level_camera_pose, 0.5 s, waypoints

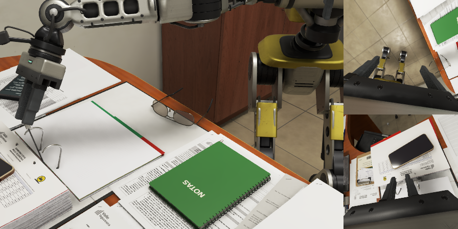R -291 450 642, -32 80 -50, -65 20 74, 25. L 372 282 762, 0 100 0, -100 0 7, 110. Camera 1337, 0 57 82, 100 0 0
R427612411468580450435520574025 L593571441500600500400500507110

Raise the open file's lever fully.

R427612410468580450435520573024 L593571440
